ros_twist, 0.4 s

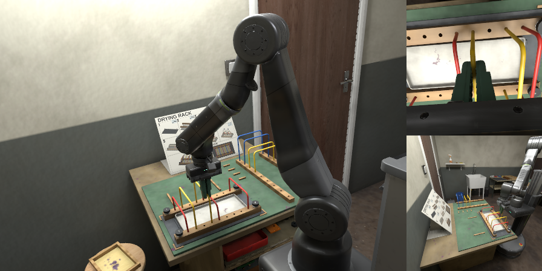R 409 169 143, 0 0 -100, 1 100 0, 5. Base. Camera -362 469 690, 86 -35 -37, -41 -91 -10

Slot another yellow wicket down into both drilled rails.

twist: {linear: {x: -0.001, y: -0.002, z: -0.026}, angular: {x: 0.00, y: 0.00, z: 0.00}}
gripper: {position: 0.000}
cmd_vel: {linear: {x: 0.000, y: 0.000}, angular: {z: 0.000}}
